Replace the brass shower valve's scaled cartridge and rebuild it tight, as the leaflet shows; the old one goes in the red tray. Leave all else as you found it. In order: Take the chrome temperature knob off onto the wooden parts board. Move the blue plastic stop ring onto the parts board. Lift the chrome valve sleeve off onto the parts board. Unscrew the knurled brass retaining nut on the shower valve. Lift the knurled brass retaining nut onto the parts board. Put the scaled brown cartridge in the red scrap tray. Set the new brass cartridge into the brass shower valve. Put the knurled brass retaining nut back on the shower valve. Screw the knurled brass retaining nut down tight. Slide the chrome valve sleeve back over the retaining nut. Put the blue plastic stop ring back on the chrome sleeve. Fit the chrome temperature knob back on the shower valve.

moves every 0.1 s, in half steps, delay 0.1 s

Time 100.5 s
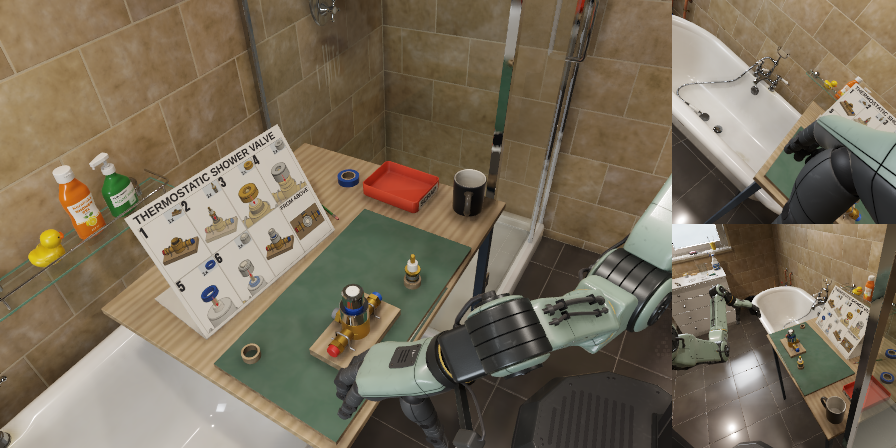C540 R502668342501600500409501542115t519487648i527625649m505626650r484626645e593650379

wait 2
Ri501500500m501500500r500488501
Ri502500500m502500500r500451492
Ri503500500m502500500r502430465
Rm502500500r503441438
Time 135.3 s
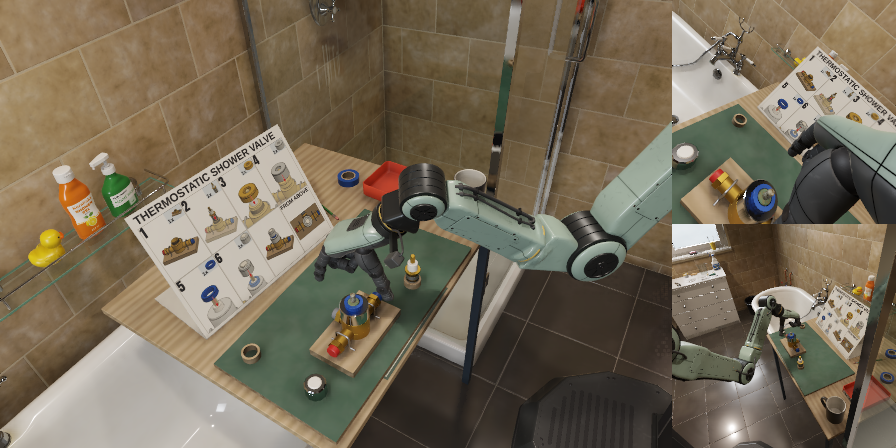C540 R490676415501600500409501542083t519487647i519625648m508552590r487548580e595661415

Rt500506501i500492502
Rt500510501i500488502
Rt500512501i500487501
Rt500511500i500489500
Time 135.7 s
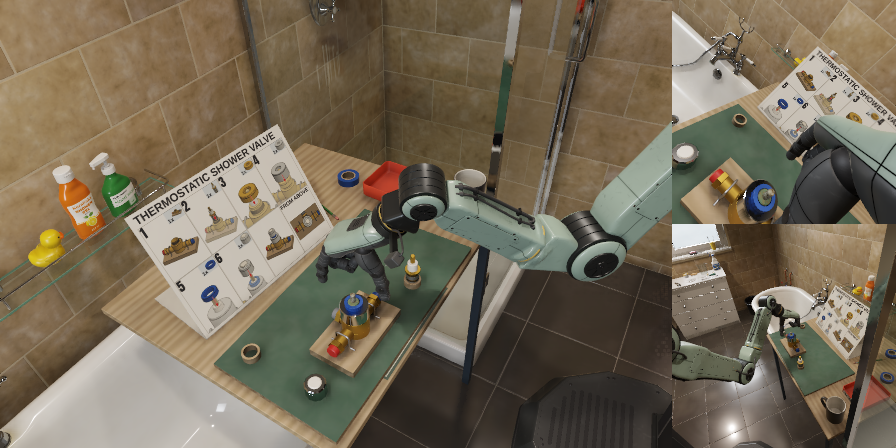C540 R490676415501600500409501542070t519495649i519615650m508552590r487548580e595661415

Rt500510500i500490500
Rt500510500i500490497
Rt500509496i500489491
Rt500511490i501490486
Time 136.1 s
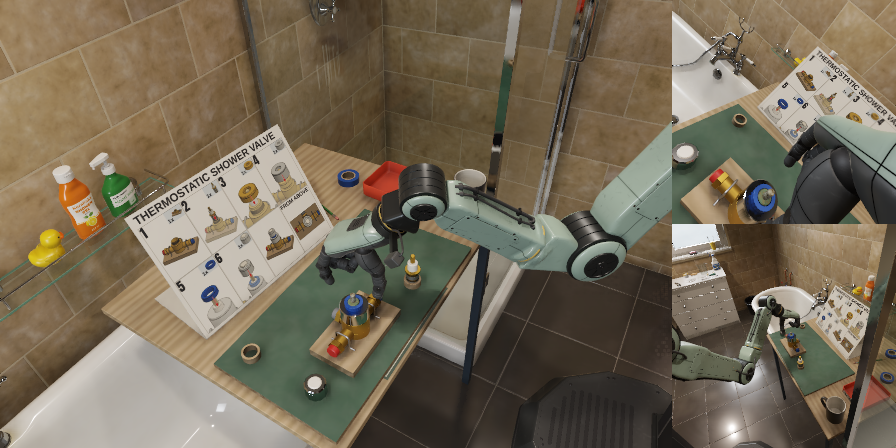C540 R490676415501600500409501542049t519508649i520601648m508552590r487548580e595661415

Rt501510484i502491484
Rt501507487i501497492
Rt502505490i501497495
Rt501503496
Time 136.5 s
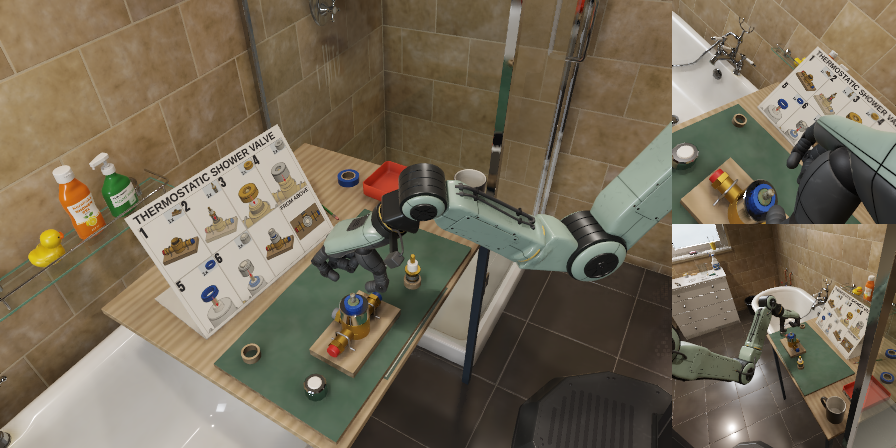C540 R490676415501600500409501542032t521520633i521591632m508552590r487548580e595661415

Rt501502497
Rt501501499
Rt500501499
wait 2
R500504500i500498500
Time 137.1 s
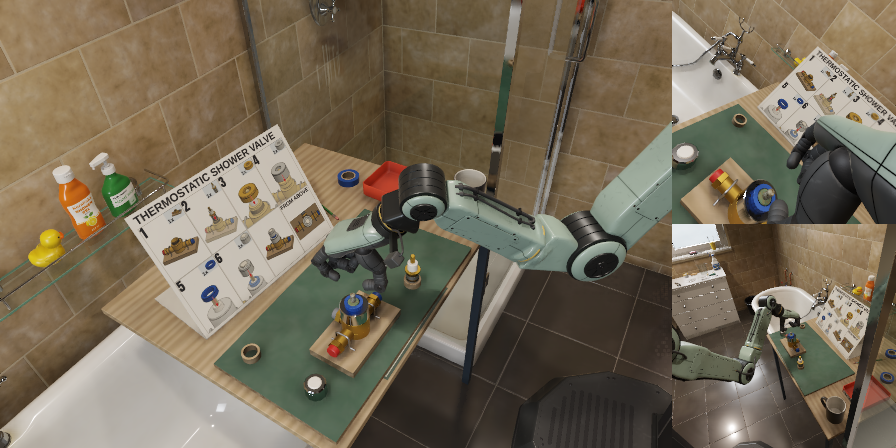C540 R490676415501600500409501542028t522524629i522589630m508552590r487548580e595661415

R500508500t500501500i500499500
R500516500t500503499i500498499m500500499r500500499
R500522500t500501500i500499500m500501500r500500501
R502526501t500501500i500499500r500500501
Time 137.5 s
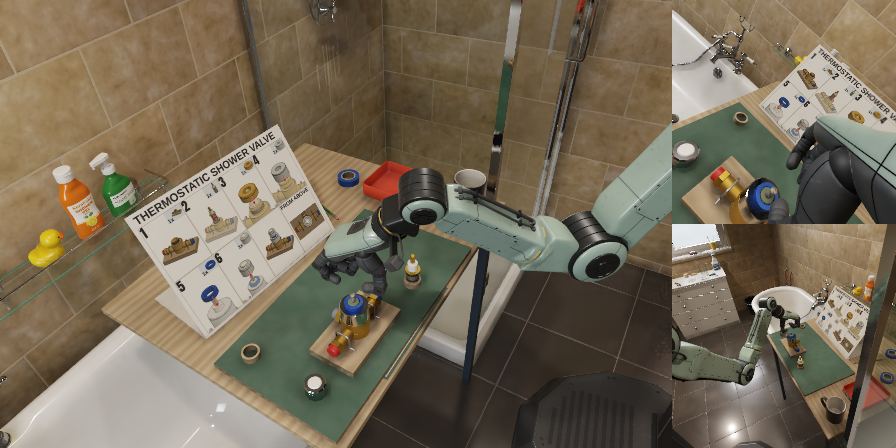C540 R490679415501600500409501542025t522526628i522587630m508552589r487548579e595662415

R501530502t500503500i500497500m500500498r500500498
R501532502t501500500i500499500m500499500r500500499
R500530500t501500500m500500501
R500526500r500500501
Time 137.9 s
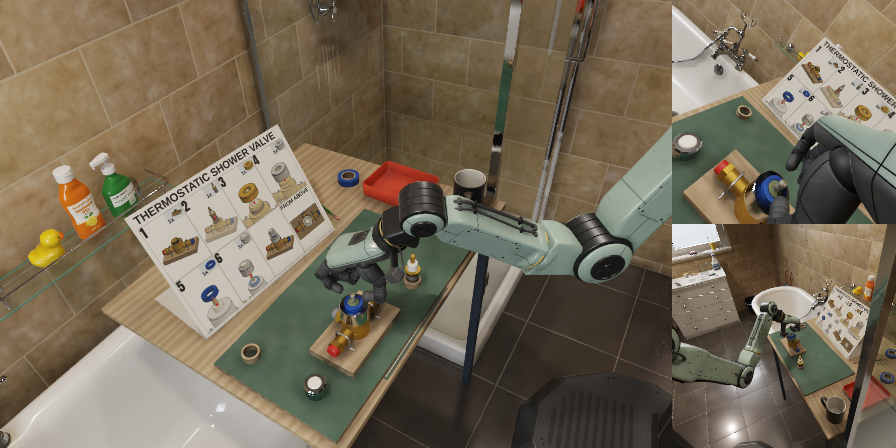C540 R490686415501600500409501542023t522527628i522585630m508552589r487548579e598663416

R500522500r500500501
R502514501
R502506501
hold
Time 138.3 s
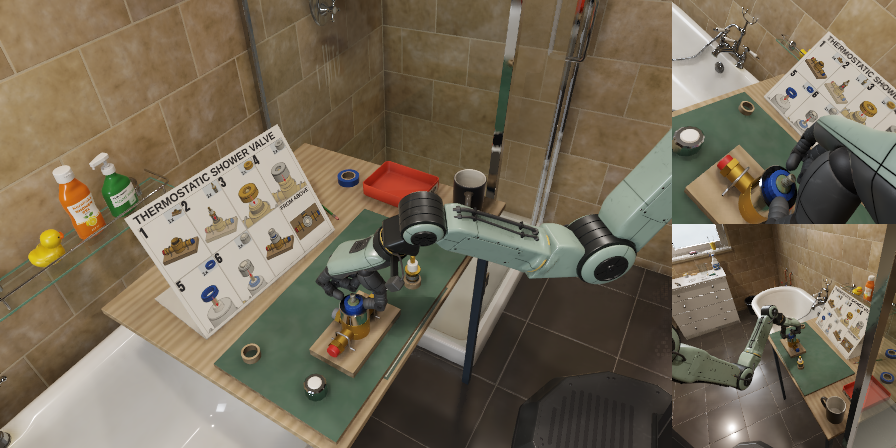C540 R490690415501600500409501542024t523527628i522585630m508553590r487548580e600664416

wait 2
R500502500
hold
R500502500
R500502500
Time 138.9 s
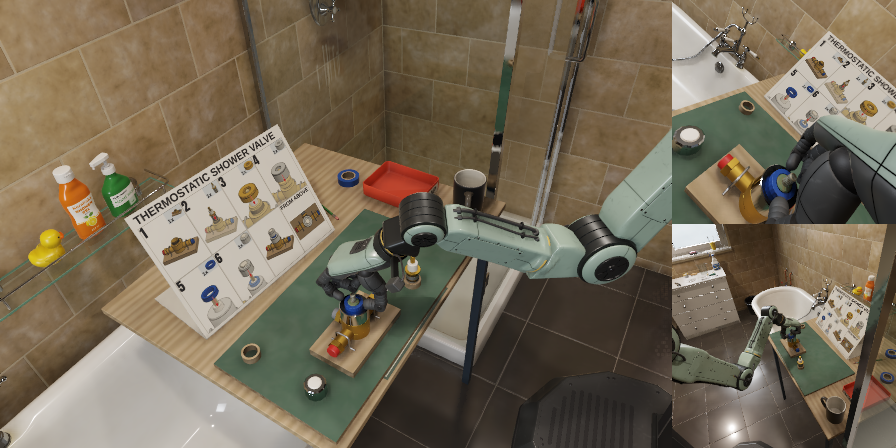C540 R490690415501600500409501542024t523527628i522585630m508553590r487548580e600664416

R500504500
hold
R499502502
R499502502
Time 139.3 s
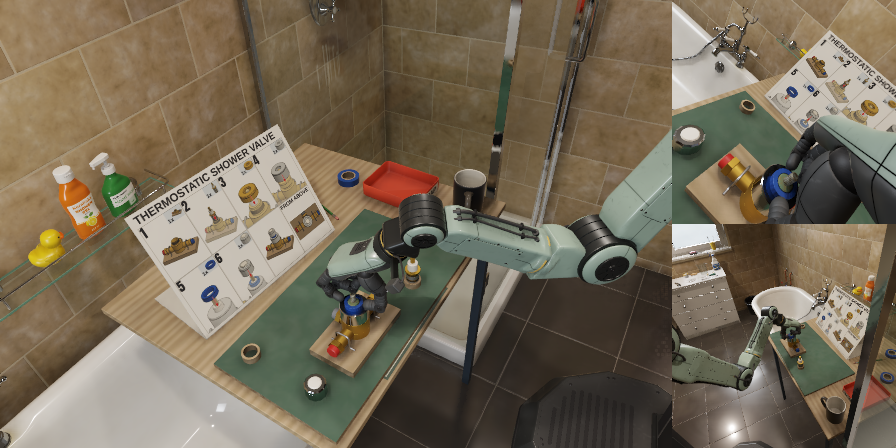C540 R490691416501600500409501542024t523527628i522585630m508553590r487548580e600665416

R500502500
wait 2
Rt499503500i500497500
Rt500505500i501496500
Ri501496500
Rt500503500i500496500
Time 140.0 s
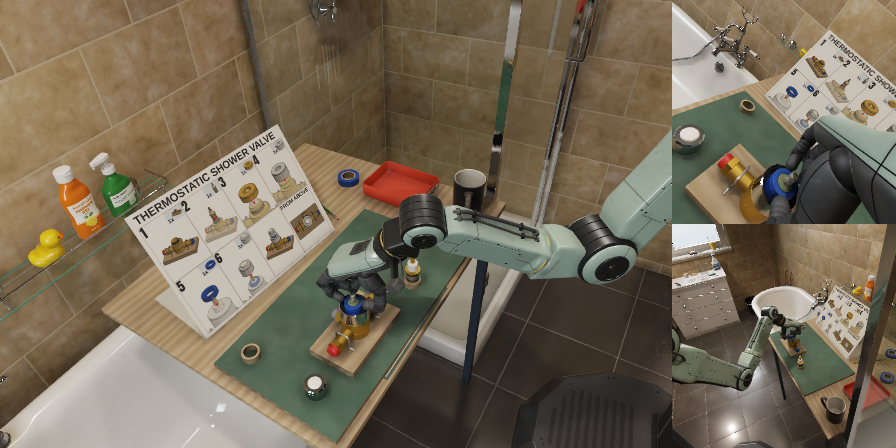C540 R490691416500600500409500542020t522529629i523583630m508553590r487548580e600665416

Rt500499500i500499500m500500499
R500502500t500501499i500498499m500500497r500500498
Rt501503499i501496499m500499496r500500496
Rm500500496
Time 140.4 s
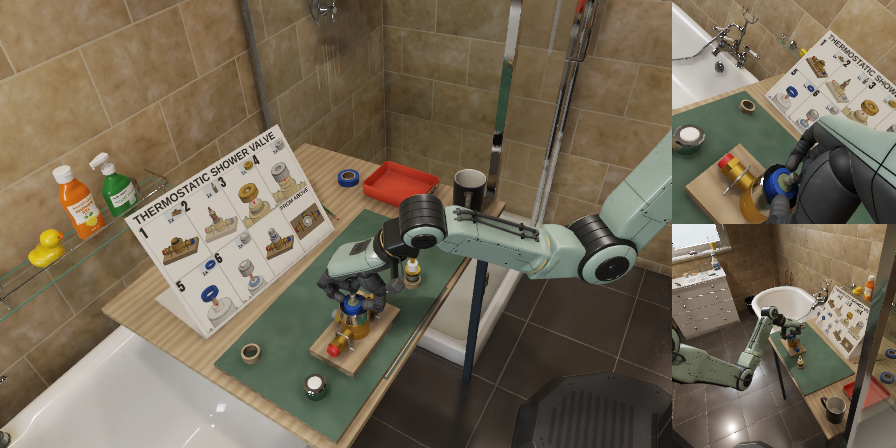C540 R490691416501600500409500542019t522530628i523582630m508553588r487548579e600665416

Rt500505499i500495499m500500496r500500496
R500502500i500495499m500500496r500500497
Rm500500496r500500497
Rm500500496r500501497
